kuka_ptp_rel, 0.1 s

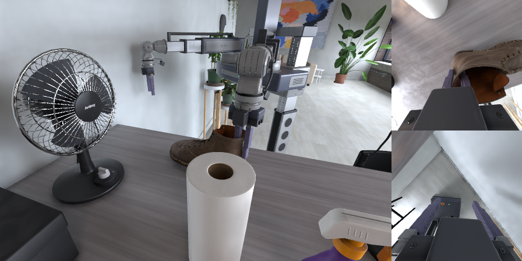R joints -4 88 88 0 -90 4, 626 -132 1042, 0 0 -100, 0 -100 0, 80. L joints 42 121 143 0 -90 -18, 547 613 1041, 0 0 -100, 40 -91 0, 15. Torso joints 791. Camera 852 955 1336, -38 -80 -46, -90 43 0

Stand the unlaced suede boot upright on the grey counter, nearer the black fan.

L: PTP_REL {A1 0.26, A2 0.4, A3 0.4, A4 0.91, A5 -0.31, A6 -0.23}
L: GRIP(0.0)
